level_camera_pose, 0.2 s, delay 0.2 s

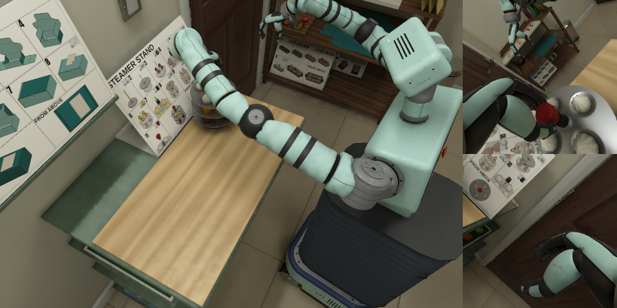R 156 769 1113, 0 100 0, -88 0 47, 43, tips 13 12 104, 20 67 105, 5 68 106. L -55 738 854, 0 100 0, -52 0 -86, 29, tips 13 -20 104, 20 -62 105, 5 -61 105. Base. Camera 1795, 1 81 59, 100 -1 0
R539692528500600500412500547043t500500500i500500500m500500500 L486684463500600500448500414029t500500500i500500500m500500500 B500500500

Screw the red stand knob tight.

Rm500499500 L486684463500600500479500402035t500504500i500498500m500497500
